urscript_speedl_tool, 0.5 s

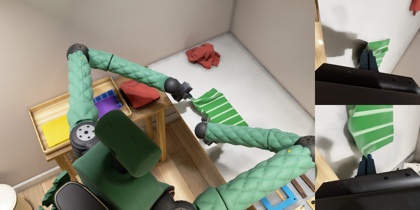R 277 1553 868, 51 82 26, 73 -57 38, 2. L 129 1550 1145, 51 82 27, 72 -57 39, 2. Base. Camera 1620, -3 82 57, 100 4 0

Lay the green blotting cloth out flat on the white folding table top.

speedl(in_tool([-0.003, -0.092, 0.021, -0.16, 0.00, 0.00]), a=5) # right
rq_move(255) # right
speedl(in_tool([0.002, -0.093, 0.024, -0.17, -0.01, 0.01]), a=5) # left
rq_move(252) # left
set_base([0.000, 0.000, 0.000])
